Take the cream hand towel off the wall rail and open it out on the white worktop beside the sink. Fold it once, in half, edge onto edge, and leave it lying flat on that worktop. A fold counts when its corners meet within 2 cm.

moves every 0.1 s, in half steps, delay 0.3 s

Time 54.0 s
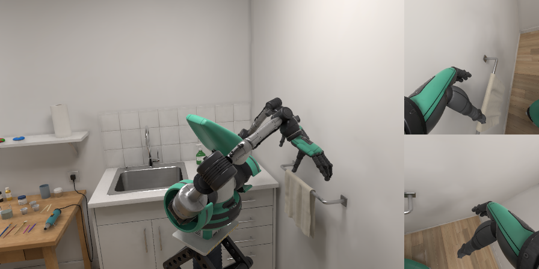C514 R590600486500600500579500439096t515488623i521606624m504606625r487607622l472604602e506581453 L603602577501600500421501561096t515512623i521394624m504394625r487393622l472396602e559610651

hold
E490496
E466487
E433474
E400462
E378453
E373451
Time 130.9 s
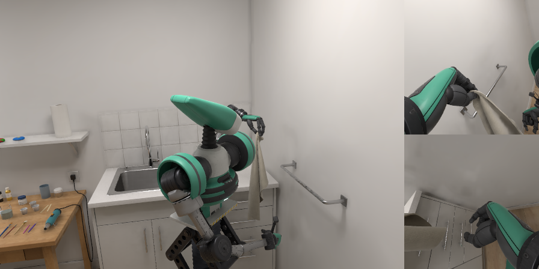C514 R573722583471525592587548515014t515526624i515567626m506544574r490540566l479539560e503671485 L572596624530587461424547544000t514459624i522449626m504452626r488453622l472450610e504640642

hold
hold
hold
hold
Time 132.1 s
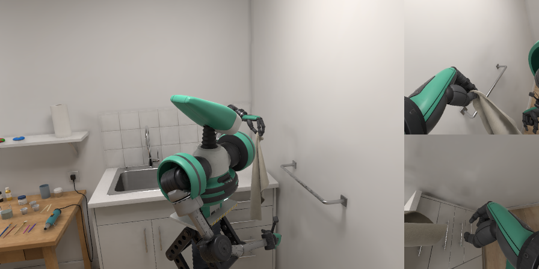C514 R573722583471525592587548515014t515526624i515567626m506544574r490540566l479539560e503671485 L572596624530587461424547544000t514459624i522449626m504452626r488453622l472450610e504640642

hold
hold
hold
hold
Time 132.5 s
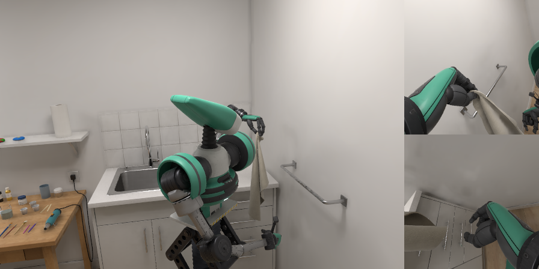C514 R573722583471525592587548515014t515526624i515567626m506544574r490540566l479539560e503671485 L572596624530587461424547544000t514459624i522449626m504452626r488453622l472450610e504640642

hold
hold
hold
hold
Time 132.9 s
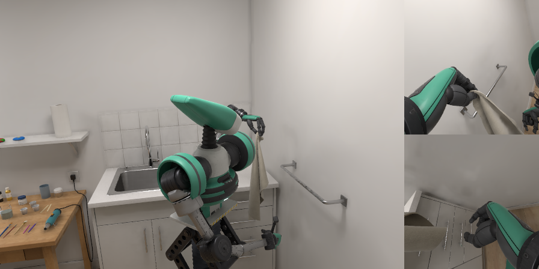C514 R573722583471525592587548515014t515526624i515567626m506544574r490540566l479539560e503671485 L572596624530587461424547544000t514459624i522449626m504452626r488453622l472450610e504640642

hold
hold
hold
hold
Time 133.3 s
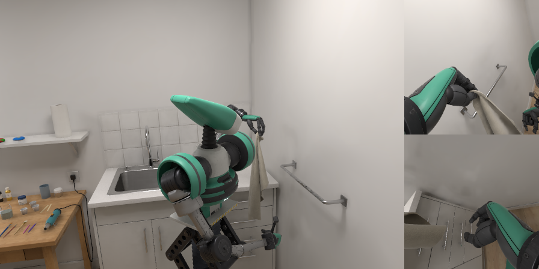C514 R573722583471525592587548515014t515526624i515567626m506544574r490540566l479539560e503671485 L572596624530587461424547544000t514459624i522449626m504452626r488453622l472450610e504640642

hold
hold
hold
hold
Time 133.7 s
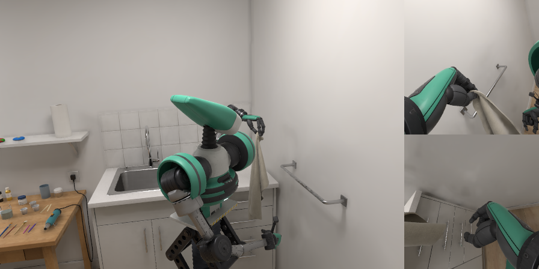C514 R573722583471525592587548515014t515526624i515567626m506544574r490540566l479539560e503671485 L572596624530587461424547544000t514459624i522449626m504452626r488453622l472450610e504640642

hold
R500498497499504499500t500498500i500502499 L503500500497496503500
R501494496500506497500 L504500498493492507500e504502501
R502490491501510493500 L508502497489486515500e510506504
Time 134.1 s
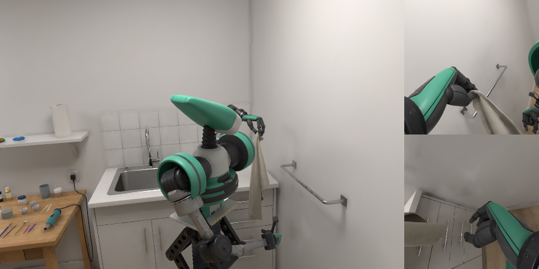C514 R573722583471525592587548515014t515526624i515567626m506544574r490540566l479539560e503671485 L572596624530587461424547544000t514459624i522449626m504452626r488453622l472450610e504640642

R505486488501512490500i499501500 L513504495485480519500e501498501
R504482487502514489500 L517504494483478522500e497492503
R504480487502516489500 L515504492483478525500e500490506
R504482487502516489500 L515504492483478525500e500490506
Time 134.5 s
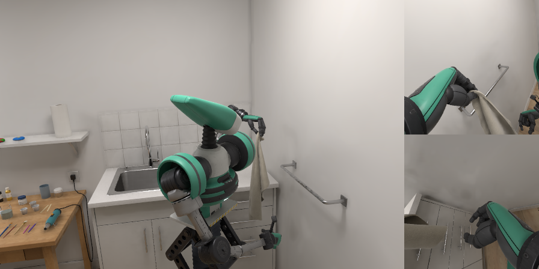C514 R574720581477527594589544510017t515524624i516569625m506544574r490540566l479539560e501672483 L574597624527587458417543536000t514459624i522449626m504452626r488453622l472450610e504641643

R505480488501516487500 L517504494483476525500t507460476e500490506
R505482488501516487500 L515504495484476523500e505492507
R505482488502516489500 L515504495484476523500e513498509
R505482488504516487500 L515504495483476525500e513500509
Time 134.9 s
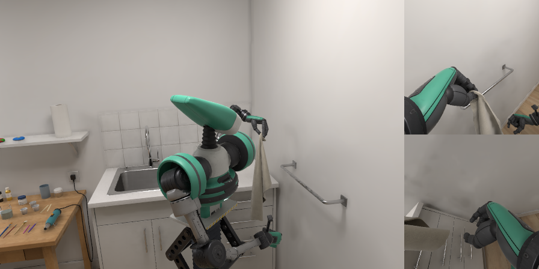C514 R575717579488527595593538501017t515524624i515570625m506544574r490540566l479539560e497673479 L577598622520585451408533519000t514459624i522450626m504452626r488453622l472450610e504639643

R505484488502516489500 L517506494483476525500e506490508
R504484487502516489500 L514506494483476525500e502488507
R504484487501516487500 L514506494483476525500e510492509
R507482487501516487500 L514504494483478522500e520496510
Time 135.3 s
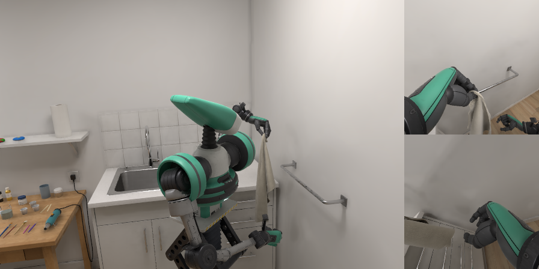C514 R577713576501527596595529491017t515524624i515570625m506544574r490540566l479539560e489676481 L580599621515581444401517499000t514459624i522450626m504451626r488453622l472450610e506638645

R507482487502516489500 L515504495484478523500e519496512
R505484488502516489500 L515506495483476525500e507488510
R505484488501516487500 L515506492483476525500e507488510
R505482488502516486500 L514504494484478523500e515492511
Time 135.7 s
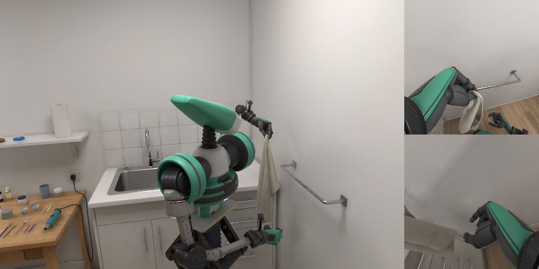C514 R579709573516525595596520479017t515524624i515570625m506544574r490540566l479539560e479679486 L583600619511575434402496480000t513459624i522450626m504451626r488453622l472450610e508636647

R505484488502516489500 L513504495485480522500e510490509
R504488493502512491500 L510504495488484516500e506492505
R501492496501508496500 L506502497492490512500e509498505
R501496496500504497500 L504500498496494504500
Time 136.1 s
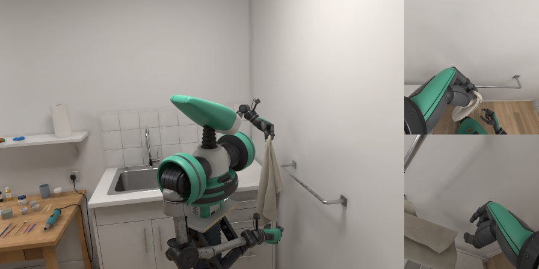C514 R580706571529522593594511468017t515524624i515570625m506544574r490540566l479539560e472680492 L586601617510568427409476465000t513459624i522450626m504451626r488453622l472450610e511635649

L501500499499498501500
R500500500
hold
hold
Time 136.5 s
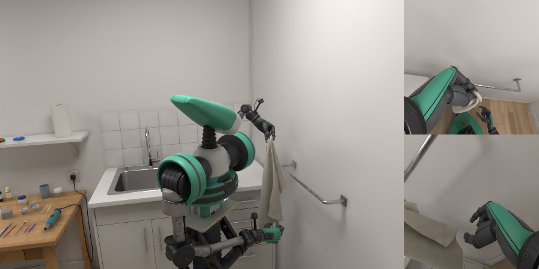C514 R581704570534521592593508464017t515524624i515570625m506544574r490540566l479539560e468680496 L588602617511565424414468461000t513459624i522450626m504451626r488453622l472450610e513634650

hold
hold
hold
hold
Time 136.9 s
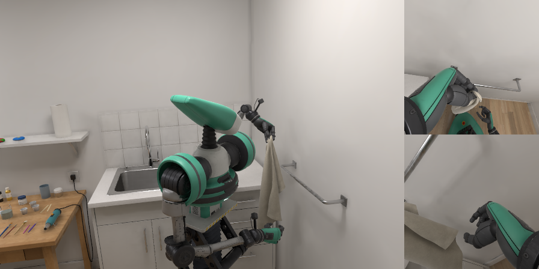C514 R581704570534520592593508464017t515524624i515570625m506544574r490540566l479539560e468680496 L587602617510565424414468461000t513459624i522450626m504451626r488453622l472450610e512634650

hold
hold
hold
hold
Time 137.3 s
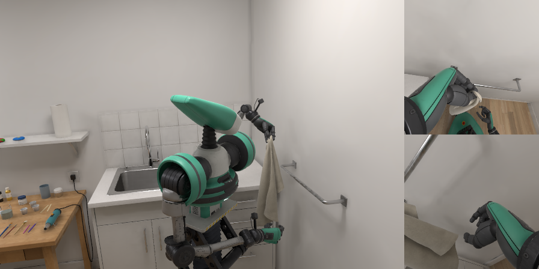C514 R581704570534520592593508464017t515524624i515570625m506544574r490540566l479539560e468680496 L587602617510565424414468461000t513459624i522450626m504451626r488453622l472450610e512634650

hold
hold
hold
hold
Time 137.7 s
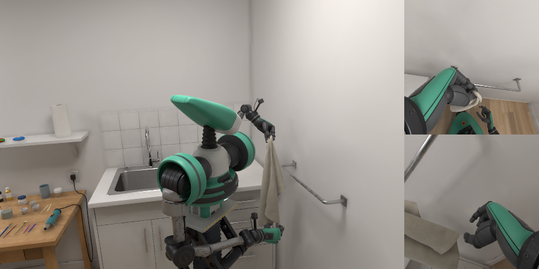C514 R581704570534520592593508464017t515524624i515570625m506544574r490540566l479539560e468680496 L587602617510565424414468461000t513459624i522450626m504451626r488453622l472450610e512634650

hold
hold
hold
hold
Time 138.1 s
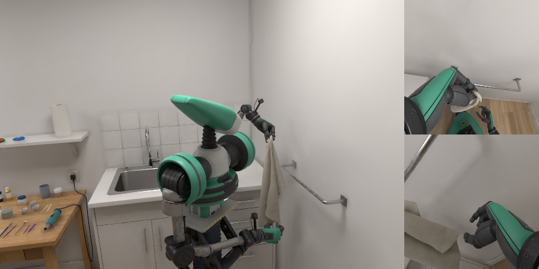C514 R581704570534520592593508464017t515524624i515570625m506544574r490540566l479539560e468680496 L587602617510565424414468461000t513459624i522450626m504451626r488453622l472450610e512634650

hold
hold
hold
hold
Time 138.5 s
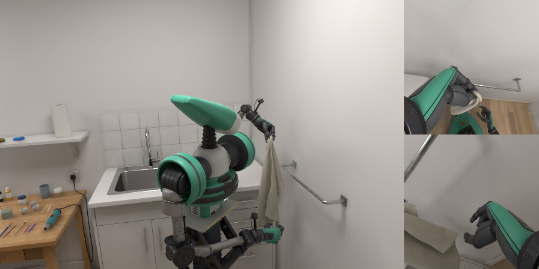C514 R581704570534520592593508464017t515524624i515570625m506544574r490540566l479539560e468680496 L587602617510565424414468461000t513459624i522450626m504451626r488453622l472450610e512634650

hold
hold
hold
hold
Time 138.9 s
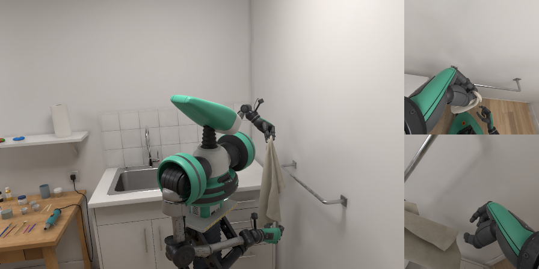C514 R581704570534520592593508464017t515524624i515570625m506544574r490540566l479539560e468680496 L587602617510565424414468461000t513459624i522450626m504451626r488453622l472450610e512634650

hold
hold
hold
hold
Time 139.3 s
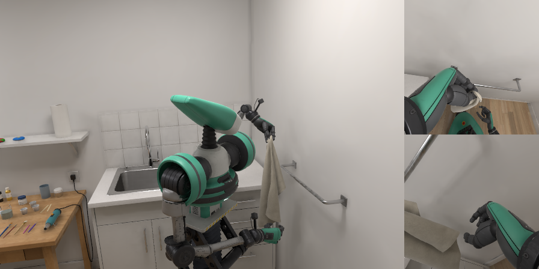C514 R581704570534520592593508464017t515524624i515570625m506544574r490540566l479539560e468680496 L587602617510565424414468461000t513459624i522450626m504451626r488453622l472450610e512634650

hold
hold
hold
hold
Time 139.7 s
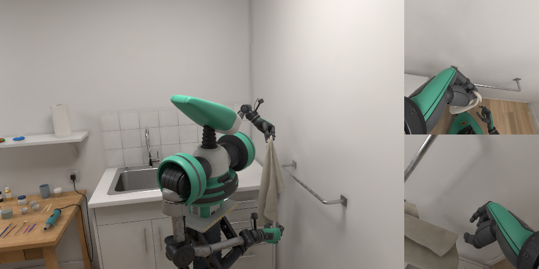C514 R581704570534520592593508464017t515524624i515570625m506544574r490540566l479539560e468680496 L587602617510565424414468461000t513459624i522450626m504451626r488453622l472450610e512634650

hold
hold
hold
hold
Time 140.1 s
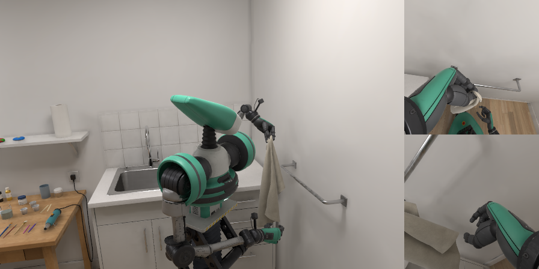C514 R581704570534520592593508464017t515524624i515570625m506544574r490540566l479539560e468680496 L587602617510565424414468461000t513459624i522450626m504451626r488453622l472450610e512634650

hold
hold
hold
hold
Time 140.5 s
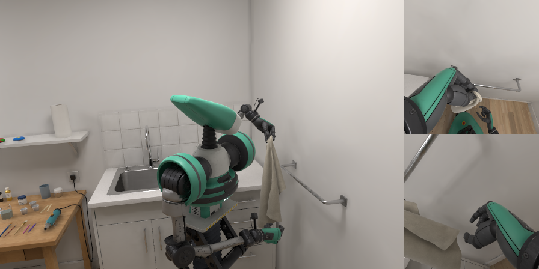C514 R581704570534520592593508464017t515524624i515570625m506544574r490540566l479539560e468680496 L587602617510565424414468461000t513459624i522450626m504451626r488453622l472450610e512634650

hold
hold
hold
hold
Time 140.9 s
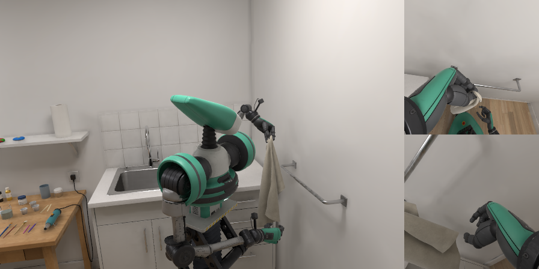C514 R581704570534520592593508464017t515524624i515570625m506544574r490540566l479539560e468680496 L587602617510565424414468461000t513459624i522450626m504451626r488453622l472450610e512634650

hold
hold
hold
hold
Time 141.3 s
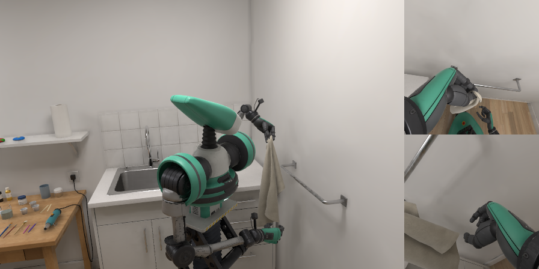C514 R581704570534520592593508464017t515524624i515570625m506544574r490540566l479539560e468680496 L587602617510565424414468461000t513459624i522450626m504451626r488453622l472450610e512634650

hold
hold
hold
hold
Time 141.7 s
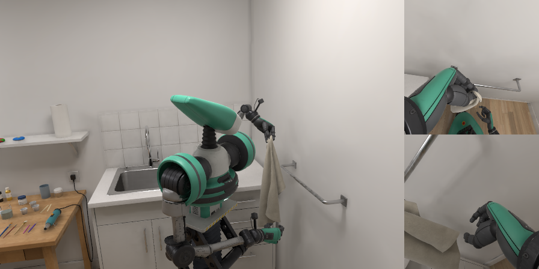C514 R581704570534520592593508464017t515524624i515570625m506544574r490540566l479539560e468680496 L587602617510565424414468461000t513459624i522450626m504451626r488453622l472450610e512634650

hold
hold
hold
hold
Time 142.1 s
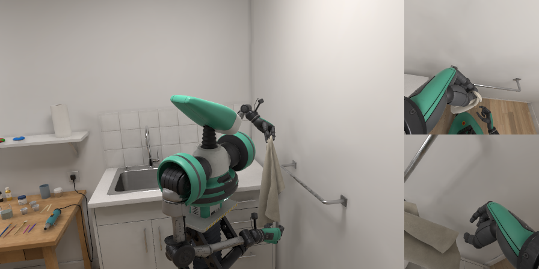C514 R581704570534520592593508464017t515524624i515570625m506544574r490540566l479539560e468680496 L587602617510565424414468461000t513459624i522450626m504451626r488453622l472450610e512634650

R500490503501498499500 L500500503503504500500
R500478506503496494500t500508499i501492499m500500499r500500499l500500499 L500500503510508498500
R505462510505492491500t500501500i500499500m500500501r500500499 L500504506518514495500
R506450514507490490500t501506499i501495499m499500500 L499506507522518493500
R506440517507488487500t501516496i502485496m500500497r500500498l500501498 L498506509527522492500
R504436517508486485500t500502500i500498500m500500499r500500501l500500501 L498506509529524492500
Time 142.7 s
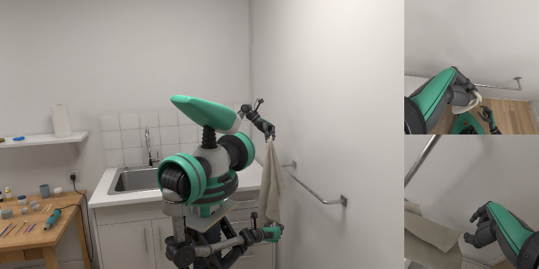C514 R581702570533519592593507465015t515526624i515568625m506544574r490540566l479539560e469680495 L587602617509567426412470463000t513459624i522450626m504451626r488453622l472450610e513633650

R504436517508486485500t499493502i499506502m500500501 L498508509529524492500
R504438520509488487500 L499508507529524492500
R501440523509490487500 L498506509529524492500
R497442524509492487500 L498506509529526492500
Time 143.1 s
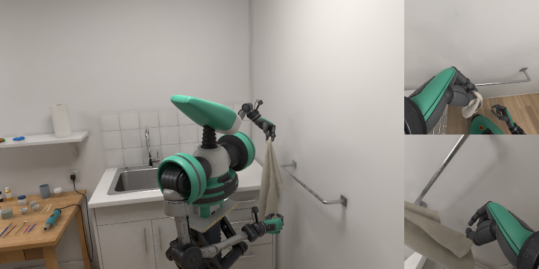C514 R582690574527512596596500473000t516537622i517557623m506543572r490540565l479539558e476679488 L587604619502579439406481472000t513459624i522450626m504451626r488453622l472450610e516633652

R493442526508492488500 L495508509529526492500
R493444526508492488500 L496508507528524490500
R493446526508494488500 L496508507527522492500
R494448524508496488500 L496508507525522493500
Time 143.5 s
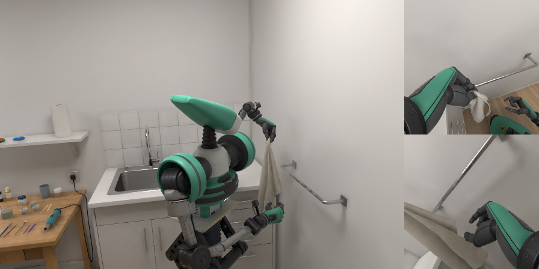C514 R582677578520503598598492480014t515526625i515566625m506544574r490540566l479539560e483678484 L586606622498591458401492486000t513459624i522450626m504451626r488453622l472450610e519632653

R495460520505496491500 L497506506521518495500
R496474513503496494500 L497502503514512497500
R497486506503498497500 L497500500507506498500
hold
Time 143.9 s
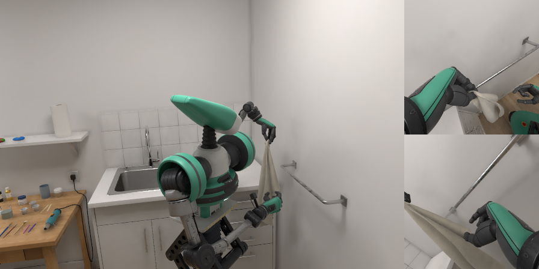C514 R580666584516496599597485484014t515526625i515566625m506544574r490540566l479539560e487677485 L585608624498597477400499502000t513459624i522450626m504451626r488453622l472450610e521633653

hold
hold
hold
hold
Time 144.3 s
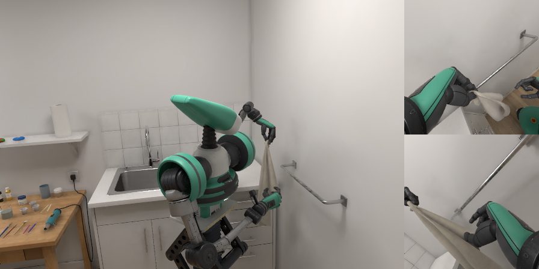C514 R580662586514494599597482485014t515526625i515566625m506544574r490540566l479539560e489677485 L585609625499599483400500508000t513459624i522450626m504451626r488453622l472450610e521634653

hold
hold
hold
hold
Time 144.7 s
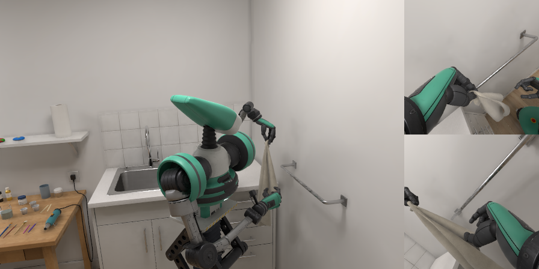C514 R580662586514494599597482485014t515526625i515566625m506544574r490540566l479539560e489677485 L585609625499599483400500508000t513459624i522450626m504451626r488453622l472450610e521634653

hold
hold
hold
hold
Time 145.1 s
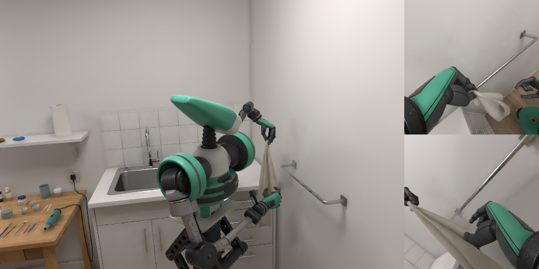C514 R580662586514494599597482485014t515526625i515566625m506544574r490540566l479539560e489677485 L585609625499599483400500508000t513459624i522450626m504451626r488453622l472450610e521634653

hold
hold
hold
hold
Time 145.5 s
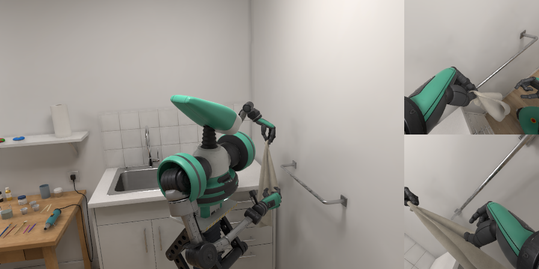C514 R580662586514494599597482485014t515526625i515566625m506544574r490540566l479539560e489677485 L585609625499599483400500508000t513459624i522450626m504451626r488453622l472450610e521634653

hold
hold
hold
hold
